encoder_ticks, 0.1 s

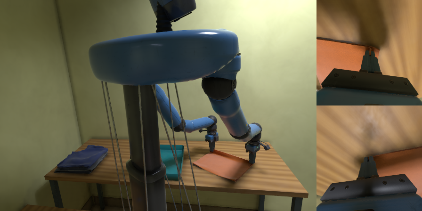R joints -11 38 40 1 -78 -81, 626 -108 40, 0 2 -100, -100 -2 0, 3. L joints -5 27 59 1 -86 -85, 591 169 39, 0 -2 -100, 100 1 0, 3. Torso joints 744. Base. Camera -526 -614 746, 61 75 -25, 76 -64 -7
1927,2481,2503,2064,1161,1132,3,1994,2355,2720,2060,1072,1084,3,744,0,0,2048

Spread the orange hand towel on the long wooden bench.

1925,2518,2416,2059,1210,1134,0,1996,2370,2677,2058,1101,1081,0,744,0,0,2048
